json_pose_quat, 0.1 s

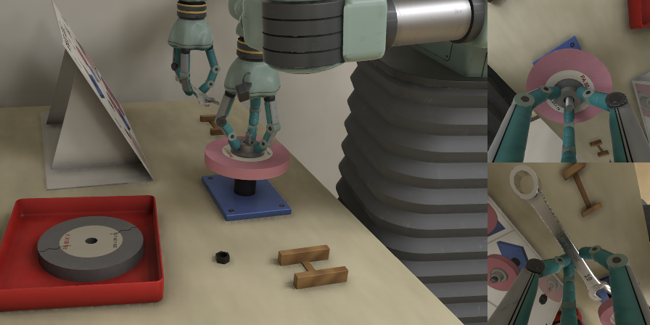R 488 -272 123, 0 0 -100, -64 77 0, 9, tips 0 -5 145, 24 12 146, -5 3 145. L 406 -2 110, 0 -1 -100, 99 17 0, 30, tips 0 23 146, 19 -11 146, -21 -11 146. Base. Camera 590 954 493, -17 -90 -40, -99 16 6
{"right": {"position": [0.488, -0.272, 0.123], "rotation": [0.003, 0.339, -0.941, 0.001], "gripper": 0.009, "thumb": [0.000, -0.005, 0.145], "index": [0.024, 0.012, 0.146], "middle": [-0.005, 0.003, 0.145]}, "left": {"position": [0.406, -0.002, 0.110], "rotation": [0.001, 0.644, 0.765, -0.004], "gripper": 0.030, "thumb": [0.000, 0.023, 0.146], "index": [0.019, -0.011, 0.146], "middle": [-0.021, -0.011, 0.146]}, "base": [0.000, 0.000, 0.000]}

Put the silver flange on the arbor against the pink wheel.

{"right": {"position": [0.488, -0.272, 0.124], "gripper": 0.015, "thumb": [0.000, 0.015, 0.131], "index": [-0.005, -0.003, 0.128], "middle": [0.022, -0.013, 0.122]}, "left": {"position": [0.408, -0.002, 0.111], "rotation": [0.000, 0.643, 0.766, -0.003], "gripper": 0.015, "thumb": [0.001, 0.009, 0.140], "index": [0.004, -0.002, 0.139], "middle": [-0.007, -0.004, 0.139]}}
